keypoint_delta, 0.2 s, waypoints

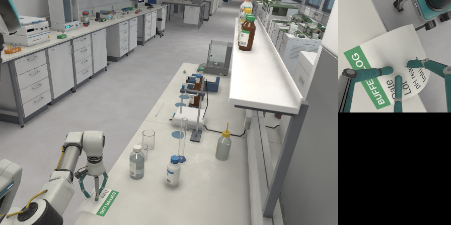R -256 879 888, -3 100 1, -35 -2 94, 26, tips 0 -10 198, 31 18 199, -5 12 193. Base. Camera 890, 3 45 89, 100 -7 0

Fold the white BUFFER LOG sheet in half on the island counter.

R502500499501500496498500504t500498501i500499500m500500500 B500500500
